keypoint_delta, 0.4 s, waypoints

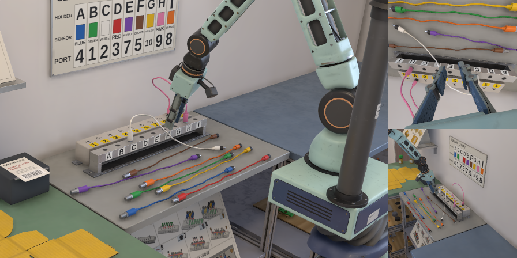R 7 711 1729, -21 93 31, -41 20 -89, 31. Base. Camera 855, 4 39 92, 100 -9 0

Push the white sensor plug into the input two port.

R516509551559509483585512476 B499500500
